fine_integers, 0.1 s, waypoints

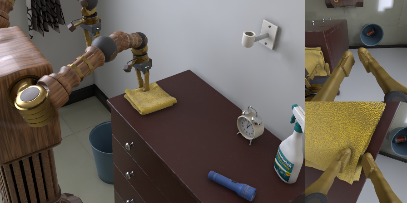R 571 -26 886, -1 -24 -97, 2 97 -24, 23. L 417 143 1046, 0 -1 -100, -23 97 -1, 10. Camera -230 -1236 1943, 45 64 -62, 83 -56 3
57125,-2597,88616,-263,-31069,3792,2318,41716,14331,104567,3557,-31161,99,957

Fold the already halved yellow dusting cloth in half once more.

57236,-3129,89016,-251,-31104,3806,1016,41769,14429,104596,3783,-31132,138,978
